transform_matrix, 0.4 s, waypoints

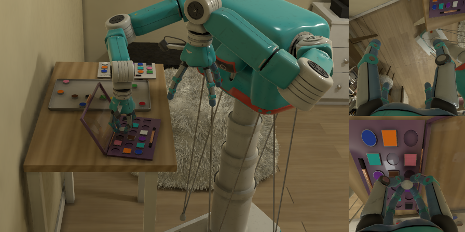R 451 -113 43, -1 0 -100, 13 -99 0, 22, tips 0 -17 123, 18 0 123, 0 18 123, -18 0 123. L 432 243 359, 0 0 -100, 0 -100 0, 126, tips 0 73 123, 73 0 123, 0 -73 123, -73 0 123. Base. Camera 1069 1075 911, -49 -70 -52, -84 54 6
right matrix: 0.992 0.125 -0.008 0.451 0.125 -0.992 -0.004 -0.113 -0.008 0.003 -1.000 0.043; gripper: 0.022; thumb: 0.000 -0.017 0.123; index: 0.018 0.000 0.123; middle: 0.000 0.018 0.123; ring: -0.018 0.000 0.123
left matrix: 1.000 0.000 -0.001 0.432 0.000 -1.000 0.001 0.243 -0.001 -0.001 -1.000 0.359; gripper: 0.126; thumb: 0.000 0.073 0.123; index: 0.073 0.000 0.123; middle: 0.000 -0.073 0.123; ring: -0.073 0.000 0.123
base: 0.000 0.000 0.000

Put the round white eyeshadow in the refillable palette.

right matrix: 0.992 0.126 -0.001 0.505 0.126 -0.992 -0.001 -0.056 -0.001 0.001 -1.000 0.032; gripper: 0.007; thumb: 0.000 -0.014 0.122; index: 0.013 0.000 0.122; middle: 0.000 0.014 0.122; ring: -0.014 0.000 0.121
left matrix: 1.000 0.000 -0.001 0.432 0.000 -1.000 0.000 0.243 -0.001 0.000 -1.000 0.359
base: 0.000 0.000 -0.001
